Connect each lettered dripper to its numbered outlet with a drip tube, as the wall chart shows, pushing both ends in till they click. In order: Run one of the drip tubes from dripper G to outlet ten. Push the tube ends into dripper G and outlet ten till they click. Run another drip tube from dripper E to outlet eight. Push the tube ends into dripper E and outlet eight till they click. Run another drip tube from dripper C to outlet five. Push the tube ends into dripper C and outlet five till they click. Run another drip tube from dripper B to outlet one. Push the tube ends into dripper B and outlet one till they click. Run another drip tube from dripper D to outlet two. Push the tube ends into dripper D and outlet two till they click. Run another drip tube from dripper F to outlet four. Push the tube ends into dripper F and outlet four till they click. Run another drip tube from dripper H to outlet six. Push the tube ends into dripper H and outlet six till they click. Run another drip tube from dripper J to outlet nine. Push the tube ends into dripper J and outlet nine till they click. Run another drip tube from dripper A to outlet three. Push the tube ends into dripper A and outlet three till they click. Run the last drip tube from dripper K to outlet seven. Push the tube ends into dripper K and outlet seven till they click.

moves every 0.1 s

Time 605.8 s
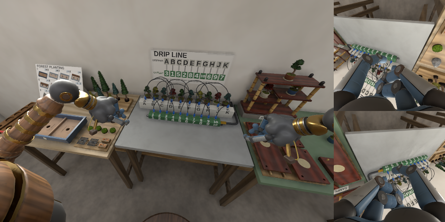C543 R596620344467582546452443567000t500533625i523500678m500473567r478500678e668538223 L443620369547582532434557451000t500467625i523499679m500527567r478500678e344613284

R500500498t500501496
Rt500501495
Rt500501496
hold
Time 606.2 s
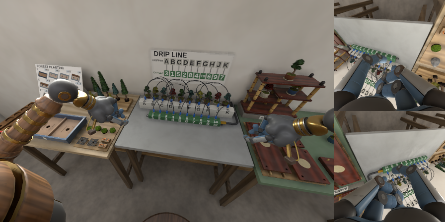C543 R596621344466582546452443567000t500533625i523500678m500474567r478500678e668538223 L443620369547582532434557451000t500467625i523499679m500527567r478500678e343613284

Rt500502497 Lt500499496
R500500499 Lt500499495
Lt500499496
hold
Lt500498497
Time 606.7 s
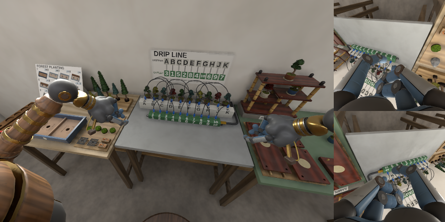C543 R596621344466582546452443567000t500533625i523500678m500473567r478500678e668538223 L443620369547582532434556451000t500467625i523499679m500527567r478500678e343613284

Rt500501496
Rt500501495
Rt500501496
hold
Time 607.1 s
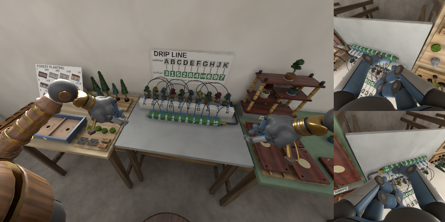C543 R596621344466582546452443567000t500533625i523500678m500474567r478500678e668538223 L443620369547582532434556451000t500467625i523499679m500527567r478500678e343613284

Rt500502497 Lt500499496
Lt500499495
Lt500499496
hold
Lt500498497
Rt500501496
Rt500501495
Rt500501496
hold
Rt500502497 Lt500499496
Lt500499495
Lt500499496
hold
Lt500498497
Rt500501496
Rt500501495
Rt500501496
hold
Rt500502497 Lt500499496
Lt500499495
Lt500499496
hold
Lt500498497
Rt500501496
Rt500501495
Rt500501496
done
